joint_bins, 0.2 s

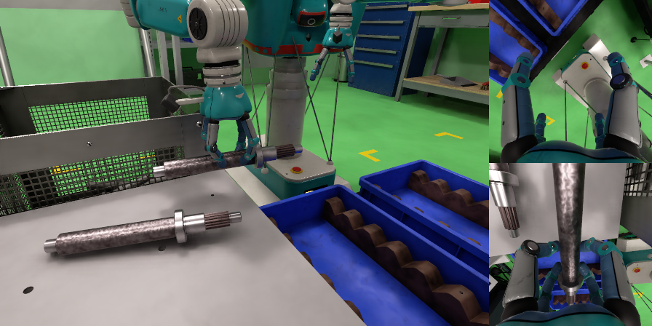R joints 44 69 -34 83 76 -79 -107, 519 -476 532, 6 6 -100, -55 83 1, 38, tips 0 -26 122, 25 0 122, 0 25 122, -26 0 122. L joints 95 15 -80 113 -101 87 28, 287 -42 610, 0 0 -100, 0 -100 0, 126, tips 0 73 123, 73 0 123, 0 -73 123, -73 0 123. Torso joints 167. Camera 936 -657 745, -80 40 -45, 44 90 1

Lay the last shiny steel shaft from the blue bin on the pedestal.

127 132 132 99 139 127 101 46 128 128 128 128 128 128 128 128 128 128 128 128 128 128 128 128 128 128 128 255 128 128 128 128 128 128 128 128 128 128 128 128 128
